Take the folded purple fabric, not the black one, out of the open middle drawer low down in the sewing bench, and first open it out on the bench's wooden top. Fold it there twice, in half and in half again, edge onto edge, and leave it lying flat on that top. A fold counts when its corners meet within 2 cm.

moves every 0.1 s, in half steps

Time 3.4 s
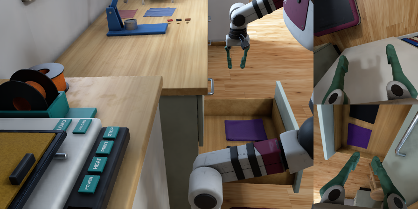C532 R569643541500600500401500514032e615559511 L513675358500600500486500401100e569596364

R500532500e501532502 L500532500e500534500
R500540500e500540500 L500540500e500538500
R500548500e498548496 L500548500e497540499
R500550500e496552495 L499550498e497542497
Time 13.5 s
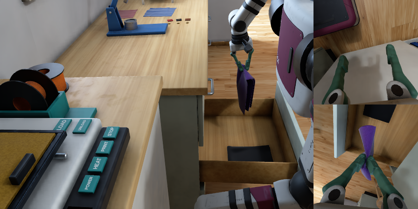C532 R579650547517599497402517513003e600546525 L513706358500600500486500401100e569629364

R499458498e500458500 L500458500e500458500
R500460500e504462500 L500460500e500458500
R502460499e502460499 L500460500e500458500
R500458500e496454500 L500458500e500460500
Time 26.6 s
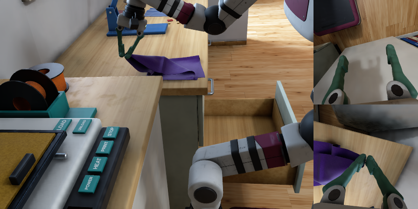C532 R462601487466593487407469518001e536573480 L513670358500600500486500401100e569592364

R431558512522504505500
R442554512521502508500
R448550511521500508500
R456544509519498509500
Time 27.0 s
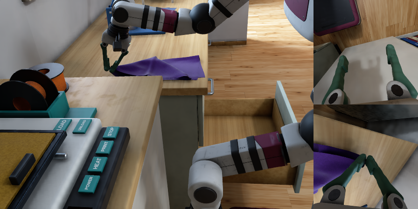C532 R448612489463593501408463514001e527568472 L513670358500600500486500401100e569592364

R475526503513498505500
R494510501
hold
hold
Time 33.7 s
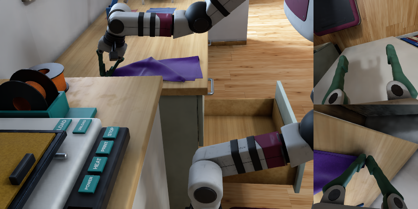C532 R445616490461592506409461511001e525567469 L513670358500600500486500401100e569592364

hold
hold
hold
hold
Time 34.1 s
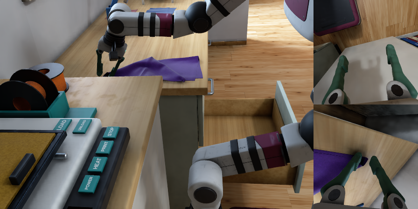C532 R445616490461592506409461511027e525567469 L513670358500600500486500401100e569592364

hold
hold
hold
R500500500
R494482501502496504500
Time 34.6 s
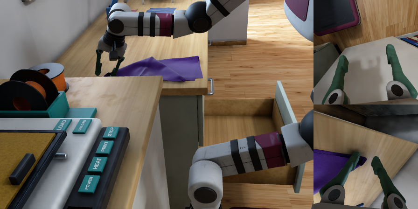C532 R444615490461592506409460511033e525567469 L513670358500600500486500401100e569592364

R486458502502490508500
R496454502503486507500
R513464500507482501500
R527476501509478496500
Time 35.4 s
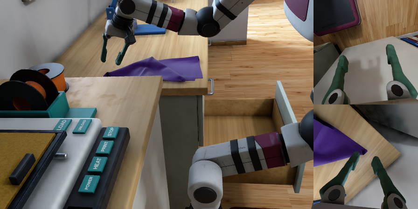C532 R452603490457590503412459474033e531572473 L513670358500600500486500401100e569592364

R535482499512466501500
R533482500512466503500
R533482500512466503500
R537488498512466501500
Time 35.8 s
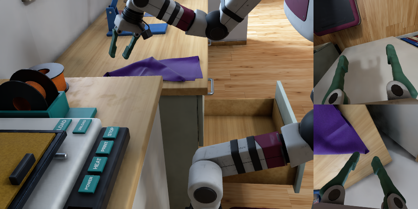C532 R460598490455589500423461449033e538576476 L513670358500600500486500401100e569592364

R544496495512466501500
R548502493512468501500
R549502492511468499500
R549502492511466499500
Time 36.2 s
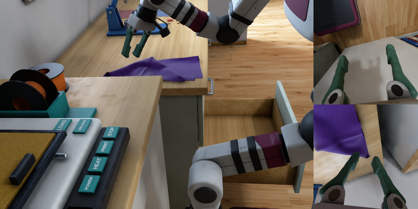C532 R470598488454589497439466428033e546581478 L513670358500600500486500401100e569592364

R549504492512466501500
R549504492512468501500
R550502494513468500500
R548502493513466500500
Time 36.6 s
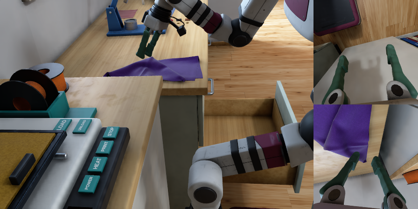C532 R481599487454589494460474412033e556584479 L513670358500600500486500401100e569592364

R548504493512466501500
R545506492512466501500
R542510491512466501500
R540514490512468501500
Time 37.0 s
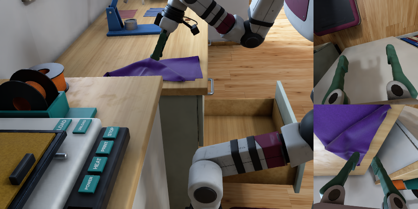C532 R491601485455589491485482403033e565587481 L513670358500600500486500401100e569592364

R537514489512468501500
R537514489509466500500
R537514489509466500500
R538514491512468501500
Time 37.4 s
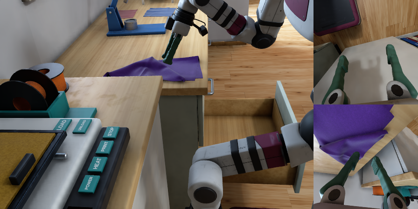C532 R500604482457589487510491401033e573588481 L513670358500600500486500401100e569592364

R539514489511468499500
R539514489509468500500
R538514491509468500500
R526510494506478499500
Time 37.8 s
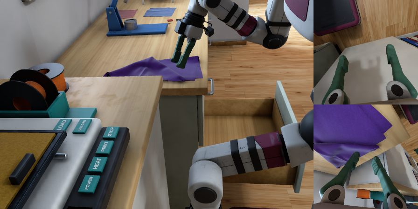C532 R507607480459590484531497405033e582589480 L513670358500600500486500401100e569592364

R512504497
hold
R497500499500500500500
hold
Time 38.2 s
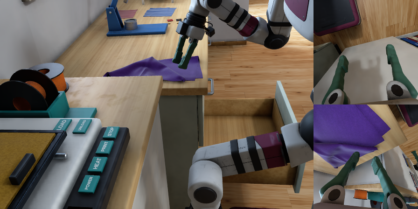C532 R508607480460590484535498406033e583589480 L513670358500600500486500401100e569592364

R500500500
R501512493503496497500
R501526484506488493500
R501532479506486489500
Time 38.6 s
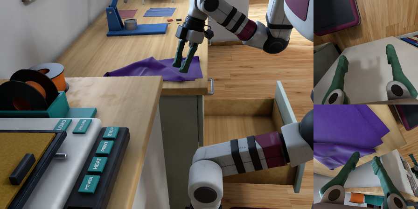C532 R509611478464592484540499408033e581590475 L513670358500600500486500401100e569592364

R501534479508488488500
R502530486508492488500
R504526494507496490500
R502516499504498494500
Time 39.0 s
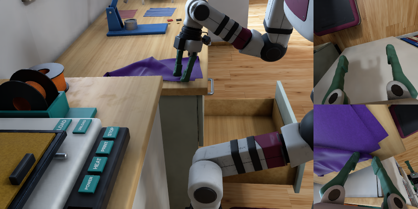C532 R509617475473595486545500411033e576592465 L513670358500600500486500401100e569592364

R500506500
hold
hold
R500502500500502500490
R500502500500502500490
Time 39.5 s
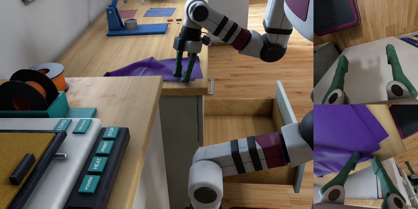C532 R509617475473595487545500411033e575592464 L513670358500600500486500401100e569592364

R500502500500500500490
hold
R500502500500500500490
R500502500500500500490
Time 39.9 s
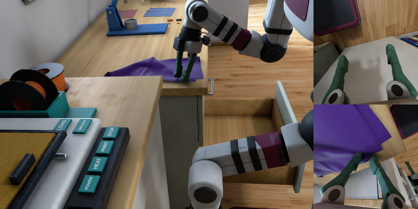C532 R509617475473595487545501410019e575592464 L513670358500600500486500401100e569592364

R502502499499500498490
R502500499499500498493
R500500500500500500495
hold
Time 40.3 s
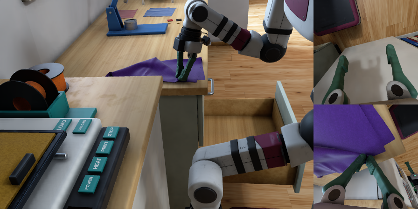C532 R509618475474596487545500411003e575592464 L513670358500600500486500401100e569592364

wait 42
R500502500
hold
R500502500
hold
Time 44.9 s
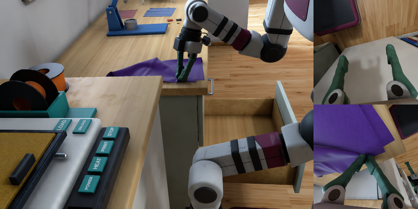C532 R509618475474596487545500411002e575592464 L513670358500600500486500401100e569592364

hold
R488486517502502504500
R475470536503504507500
R470462545506504508500
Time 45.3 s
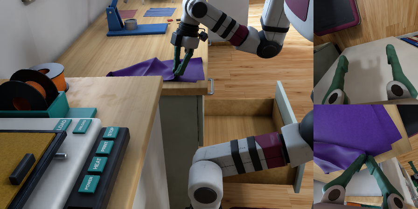C532 R506613480470595490543503410002e574591470 L513670358500600500486500401100e569592363

R469460547507506506500
R464454554510506507500
R457448564515506508500
R453448570516508510500
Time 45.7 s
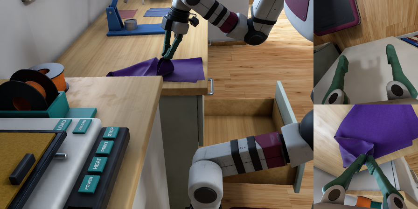C532 R497603493465594499538514409002e569586484 L513670358500600500486500401100e569592363

R452452573516508510500
R451458576515508508500
R450464578515510508500
R449472579514510511500
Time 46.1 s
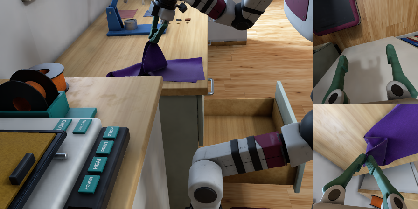C532 R487594510460591512531526408002e562577497 L513670358500600500486500401100e569592363

R448482582514510511500
R448494582511510510500
R448506582510510511500
R448518582511510510500
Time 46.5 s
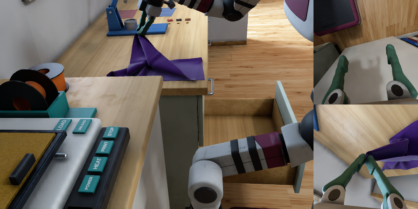C532 R477593526455587520523533408002e556571502 L513670358500600500486500401100e569592364

R449524579512510512500
R449516579513508514500
R451506576516506515500
R469502547511504510500
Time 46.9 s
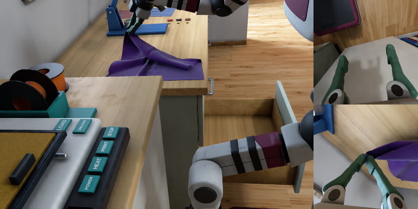C532 R465597545449580531513543411002e547566502 L513670358500600500486500401100e569592364

hold
hold
hold
hold
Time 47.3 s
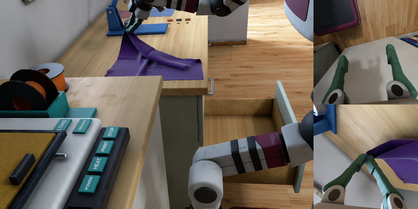C532 R464597546449579532513544411002e546566501 L513670358500600500486500401100e569592364

hold
hold
R500508500e499508498 L500508500e500508500
R500524500e500524500 L500524500e500524500
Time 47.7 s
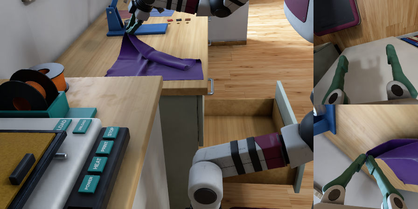C532 R464598546448579533513545411002e546567501 L513672358500600500486500401100e569592364

R500538500e499538498 L500540500e500538500
R500548500e499544498 L500548500e497542499
R500548500e499544498 L500548500e497542499
R500538500e500540500 L500538500e500542500
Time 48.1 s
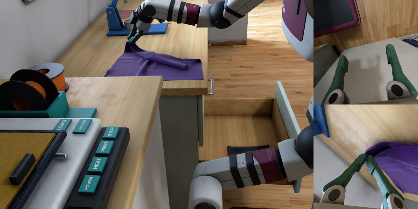C532 R464609546449579533513545411002e546576501 L513682358500600500486500401100e568601363

R500524500e499532503 L500524500e505536502
hold
hold
hold
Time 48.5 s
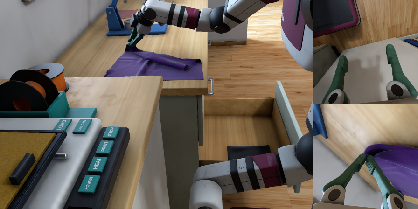C532 R464610546448579533513545411002e546580501 L513684358500600500486500401100e569605364

hold
hold
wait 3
R492502515502504504500
R481506531505508506500
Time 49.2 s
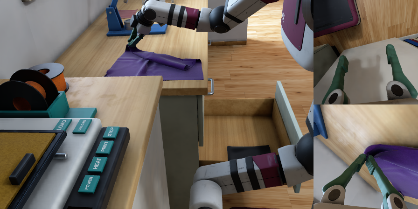C532 R464610546448579533512545411002e546579501 L513684358500600500486500401100e569605364

R477510535505510506500
R474508534504510509500
R475506536504508509500
R477506535506508508500
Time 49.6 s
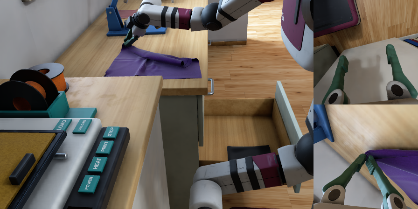C532 R458613555446575539503548412002e539576500 L513684358500600500486500401100e569605364

R477508535507510510500
R478508532506510508500
R487504519504506505500
hold
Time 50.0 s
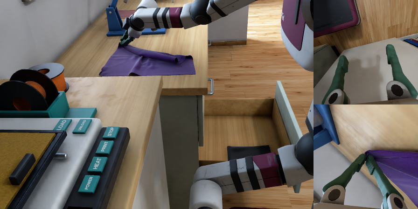C532 R454614561445570545495551414002e531570497 L513684358500600500486500401100e569605364

R501498502
hold
hold
hold
hold
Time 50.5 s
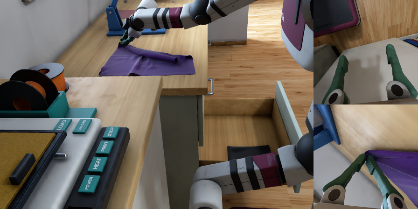C532 R454614562445570546495552415002e531570497 L513684358500600500486500401100e569605364

R500500500500500500532
hold
hold
hold
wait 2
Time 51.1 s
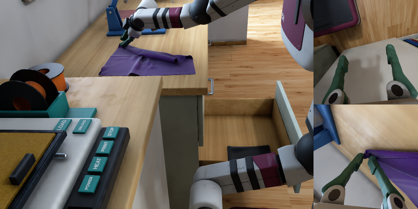C532 R454614562445570546495552415018e531570497 L513684358500600500486500401100e569605364

hold
hold
hold
hold
R500496500499500503500
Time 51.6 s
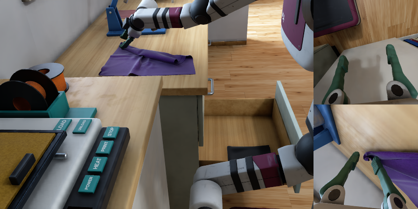C532 R454614562445570546494552415034e531570497 L513684358500600500486500401100e569605364

R500472500496500506500
R503450497495500509500
R520446477491500504500
R541454455485500496500
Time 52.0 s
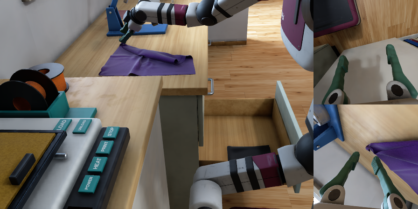C532 R456605560442569543492548413034e538573501 L513684358500600500486500401100e569605364

R555460437481498491500
R563466427481498491500
R568480422480498490500
R569492421478500490500
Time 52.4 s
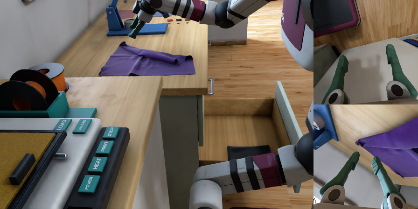C532 R469598544446578533495536407034e553578507 L513684358500600500486500401100e569605364

R569498420478500490500
R569500420480500490500
R569504420481500491500
R569506420481500493500
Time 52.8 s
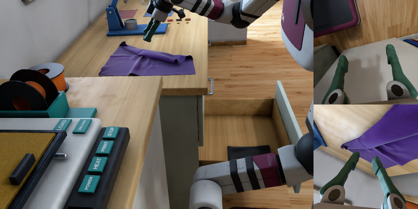C532 R482598529450584523496525403034e566580510 L513684358500600500486500401100e569605364

R569514421479500492500
R570520423478500490500
R573524424477502489500
R565522430479502488500
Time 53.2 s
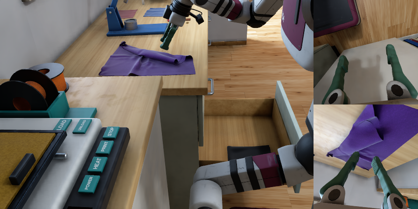C532 R499602509456589510496509400034e578581511 L513684358500600500486500401100e569605364

R538514458488500492500
R511506486
hold
R498500501497500499500
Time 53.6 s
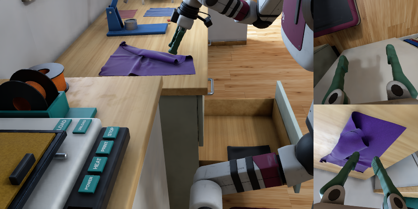C532 R504603504458591505496504400034e581582510 L513684358500600500486500401100e569605364

hold
hold
hold
hold
hold
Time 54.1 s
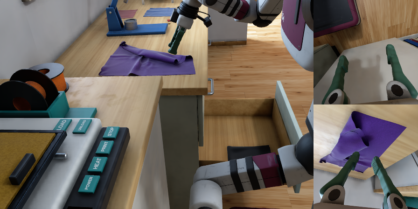C532 R504603504459591504496503400034e582581511 L513684358500600500486500401100e569605364

hold
R501506502497514497500
R500514504494528496500
R498516505494532496500
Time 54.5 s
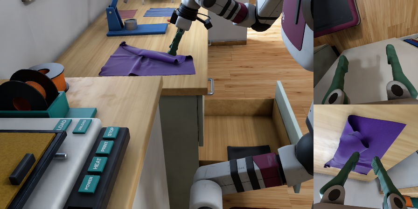C532 R504605505461592506485501401034e580584508 L513684358500600500486500401100e569605364

R499516507493532494500
R501518506491534495500
R501518506492534497500
R501516506495534498500
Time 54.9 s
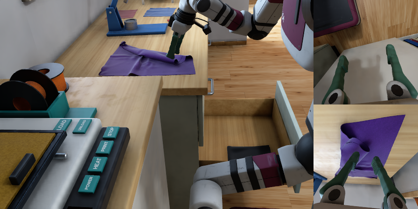C532 R504609506466593511458495409034e576589503 L513684358500600500486500401100e569605364

R501516506497532497500
R501516506498530496500
R498518505498526496500
R500522504503518492500
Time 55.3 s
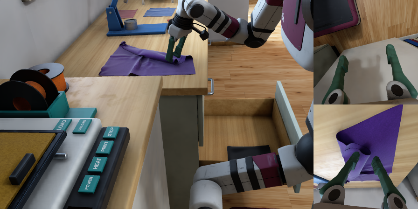C532 R504613508471595516440495420034e572593497 L513684358500600500486500401100e569605364

R503524503506512489500
R502516499505506491500
hold
hold
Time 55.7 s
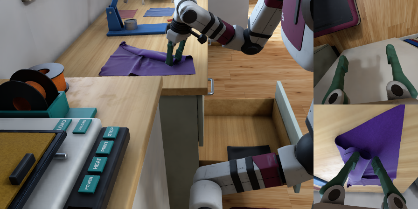C532 R504616508477595519436500423034e568597491 L513684358500600500486500401100e569605364

hold
R500500500500500500466
hold
hold
hold
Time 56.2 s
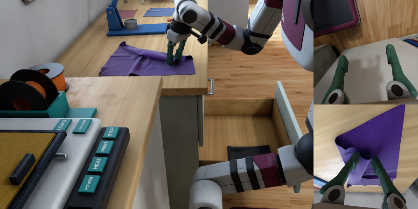C532 R504616508477595519436500423029e568597490 L513684358500600500486500401100e569605364

hold
hold
hold
hold
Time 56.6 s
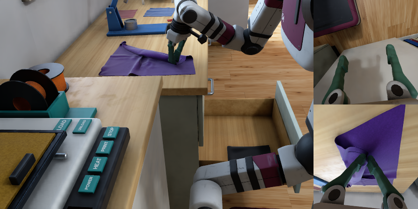C532 R504616508477595519436500423003e568597490 L513684358500600500486500401100e569605364

hold
hold
hold
hold
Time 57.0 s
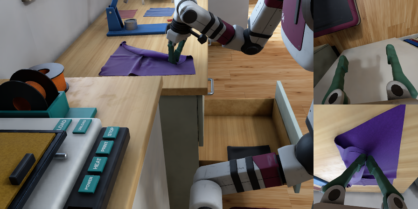C532 R504616508477595519436500423002e568597490 L513684358500600500486500401100e569605364

hold
hold
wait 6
R508480518504492505500
R517462536508482507500
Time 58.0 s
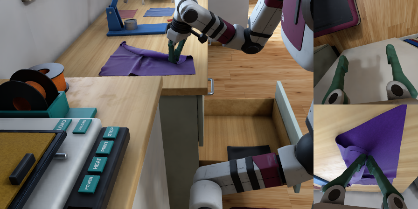C532 R505614509476595520438501421002e570595493 L513684358500600500486500401100e569605364

R526456547513480500500
R533456553518482492500
R536460558522484485500
R538472564521486479500
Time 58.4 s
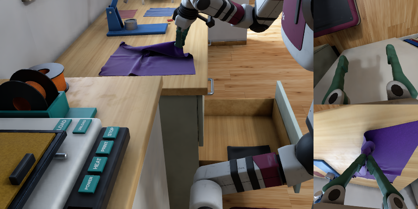C532 R512605520476593529450514414002e579583510 L513684358500600500486500401100e569605364

R540494567517488475500
R540516567512492474500
R538534564509494476500
R535542556508492479500
